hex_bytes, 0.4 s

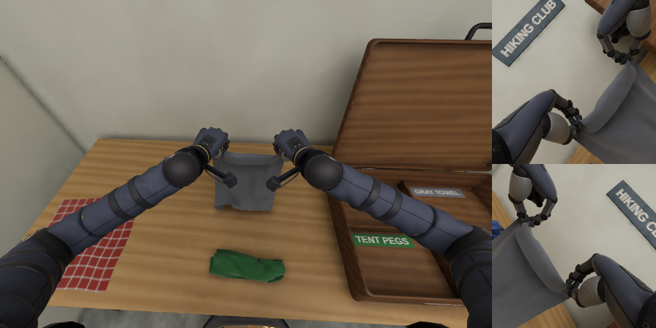R 109 453 429, 3 87 50, -39 -45 80, 0, tips 16 40 123, 24 53 125, 6 53 124, -10 43 56, -22 41 51. L -77 453 438, 2 87 50, -38 47 -80, 0, tips 15 -39 123, 24 -53 125, 7 -54 125, -10 -43 56, -22 -42 51. Base. Head 0 50. Camera 770, 0 77 64, 100 0 0

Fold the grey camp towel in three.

7918F9A15800800800FFF8008008008008008008008008008008008008008008007A6705A25800800800FFD800800800800800800800800800800800800800800800800800800800800
